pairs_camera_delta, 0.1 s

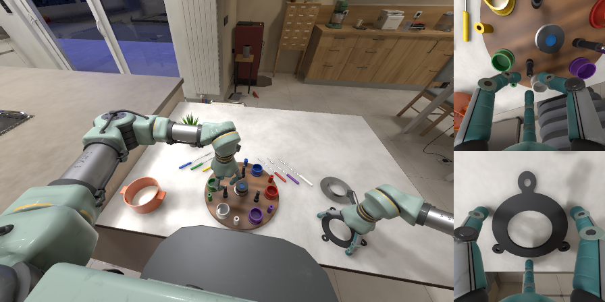R 445 302 611, 0 68 73, 78 46 -43, 142, tips 0 -80 147, 69 40 147, -69 39 147. L -8 121 616, 0 68 73, 100 4 -3, 34, tips 0 25 146, 21 -12 147, -22 -13 147. Base. Camera 667, 0 -68 -73

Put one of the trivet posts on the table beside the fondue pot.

R: position x=+0 y=+0 z=+0 thumb thumb_x=+0 thumb_y=+0 thumb_z=+1 index index_x=+0 index_y=-1 index_z=+0 middle middle_x=+0 middle_y=+0 middle_z=+0 | L: position x=+0 y=+3 z=+3 grip=-1 thumb thumb_x=+0 thumb_y=-2 thumb_z=+0 index index_x=-1 index_y=+1 index_z=+0 middle middle_x=+2 middle_y=+1 middle_z=+0 | base forward=+0 left=+0 turn_left=+0.0
